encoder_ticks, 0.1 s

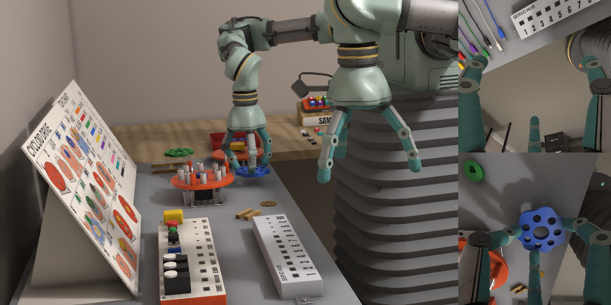R joints 85 35 -99 120 -129 98 87, 408 -132 53, 0 0 -100, -86 52 0, 61, tips 0 -30 146, 47 27 147, -27 15 147. L joints 118 83 -106 104 -128 125 -113, 378 509 209, 0 0 -100, 0 -100 0, 142, tips 0 82 147, 71 -41 147, -71 -41 147. Torso joints 323. Base. Camera 780 1525 494, -19 -95 -23, -98 21 -6
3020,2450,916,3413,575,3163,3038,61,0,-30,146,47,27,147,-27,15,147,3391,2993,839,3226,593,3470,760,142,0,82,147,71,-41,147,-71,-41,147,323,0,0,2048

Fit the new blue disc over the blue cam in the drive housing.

3102,2448,940,3415,654,3196,2922,46,0,-23,145,36,21,146,-17,10,144,3391,2993,839,3227,593,3470,760,142,0,82,147,71,-41,147,-71,-41,147,323,0,0,2048
